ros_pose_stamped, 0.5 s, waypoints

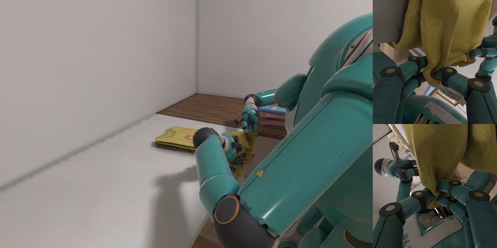R 294 -143 859, -18 93 -31, -46 -36 -81, 0, tips 0 -8 145, 12 8 146, -12 7 146. L 285 -15 840, -22 -83 -51, 34 -55 76, 0, tips 0 5 142, 12 -9 147, -12 -9 146. Base. Camera 117 694 1229, 44 -82 -37, -88 -48 -1
right_pose: {position: {x: 0.2938, y: -0.1431, z: 0.8594}, orientation: {x: -0.796, y: 0.145, z: 0.214, w: 0.547}}
right_gripper: {position: 0.0000}
right_thumb: {thumb_x: 0.0000, thumb_y: -0.0085, thumb_z: 0.1446}
right_index: {index_x: 0.0115, index_y: 0.0083, index_z: 0.1459}
right_middle: {middle_x: -0.0115, middle_y: 0.0070, middle_z: 0.1456}
left_pose: {position: {x: 0.2847, y: -0.0148, z: 0.8401}, orientation: {x: 0.863, y: 0.101, z: -0.181, w: 0.461}}
left_gripper: {position: 0.0000}
left_thumb: {thumb_x: 0.0000, thumb_y: 0.0045, thumb_z: 0.1418}
left_index: {index_x: 0.0115, index_y: -0.0092, index_z: 0.1466}
left_middle: {middle_x: -0.0115, middle_y: -0.0091, middle_z: 0.1460}
base: {forward: 0.0000, left: 0.0000, turn_left: 0.000}

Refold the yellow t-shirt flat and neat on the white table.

right_pose: {position: {x: 0.2867, y: -0.1254, z: 0.8517}, orientation: {x: -0.791, y: 0.135, z: 0.191, w: 0.565}}
right_thumb: {thumb_x: 0.0000, thumb_y: 0.0002, thumb_z: 0.1407}
right_index: {index_x: 0.0115, index_y: 0.0021, index_z: 0.1437}
right_middle: {middle_x: -0.0115, middle_y: 0.0017, middle_z: 0.1435}
left_pose: {position: {x: 0.2831, y: -0.0156, z: 0.8381}, orientation: {x: 0.874, y: 0.089, z: -0.167, w: 0.448}}
left_thumb: {thumb_x: 0.0000, thumb_y: -0.0102, thumb_z: 0.1337}
left_index: {index_x: 0.0115, index_y: 0.0072, index_z: 0.1383}
left_middle: {middle_x: -0.0115, middle_y: 0.0060, middle_z: 0.1381}
base: {forward: -0.0002, left: 0.0000, turn_left: 0.000}
